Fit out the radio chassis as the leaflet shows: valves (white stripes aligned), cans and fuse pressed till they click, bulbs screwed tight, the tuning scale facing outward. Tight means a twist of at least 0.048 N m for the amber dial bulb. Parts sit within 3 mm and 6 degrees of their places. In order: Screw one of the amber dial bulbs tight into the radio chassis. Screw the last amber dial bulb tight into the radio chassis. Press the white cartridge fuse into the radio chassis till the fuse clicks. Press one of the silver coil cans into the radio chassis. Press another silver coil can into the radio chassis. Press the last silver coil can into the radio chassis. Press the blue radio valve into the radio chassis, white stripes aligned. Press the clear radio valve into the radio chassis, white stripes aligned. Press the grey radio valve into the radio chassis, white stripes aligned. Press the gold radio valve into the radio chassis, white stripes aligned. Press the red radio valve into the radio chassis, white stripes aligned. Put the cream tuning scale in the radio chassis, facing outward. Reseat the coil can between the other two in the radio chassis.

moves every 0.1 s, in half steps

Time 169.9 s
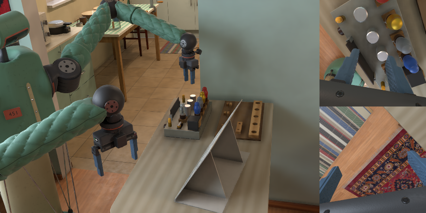C526 R453662490500600500579500561110e337648462 L522690712500600500553500415045e420600778

done
